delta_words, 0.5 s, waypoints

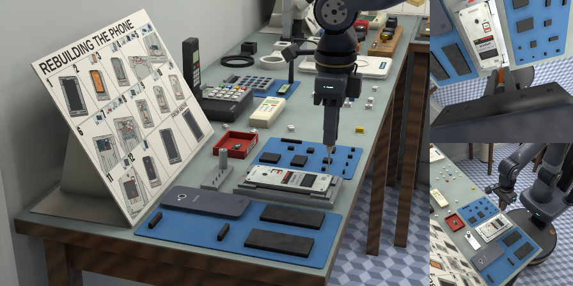R 194 438 1050, 0 100 0, 32 0 95, 13. Base. Camera 537, -1 39 92, 100 2 0

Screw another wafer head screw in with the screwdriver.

R away 1 ccw 64 close 13 B500500500
